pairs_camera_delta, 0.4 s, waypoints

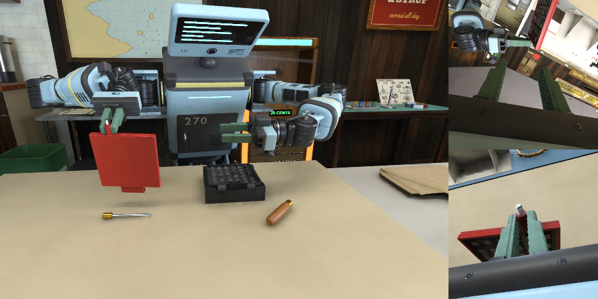R -267 -51 583, 11 69 -71, -99 3 -12, 12. L 3 -44 654, -99 3 -11, 11 55 -83, 43. Base. Camera 373, 0 -95 -32

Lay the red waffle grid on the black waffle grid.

R: position x=+52 y=-10 z=+20 rotation rx=+0.0 ry=+0.1 rz=-0.4 grip=-12 | L: position x=-14 y=+5 z=+0 rotation rx=+0.4 ry=-0.4 rz=-0.5 | base forward=+0 left=+0 turn_left=+0.0
